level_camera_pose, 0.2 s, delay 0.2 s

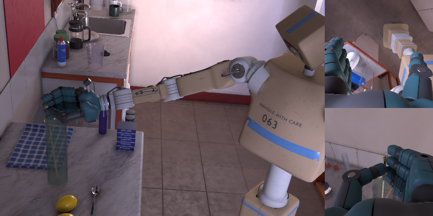R -325 811 1317, -95 16 -26, -28 -9 96, 0, tips 0 5 167, 43 31 184, 14 31 184, -14 31 184, -43 31 184. L 630 619 915, 0 100 0, -72 0 70, 156, tips 0 97 180, 43 -93 183, 14 -93 183, -14 -93 183, -43 -93 183. Camera 1166, 5 50 87, 100 -10 0
R419703579405516474472491596000t500500500i500500500m500500500r500500500l500500500 L658655479500600500428500570156t500500500i500500500m500500500r500500500l500500500

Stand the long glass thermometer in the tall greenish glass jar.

Rt500506495i500497499m500497499r500497499l500497499
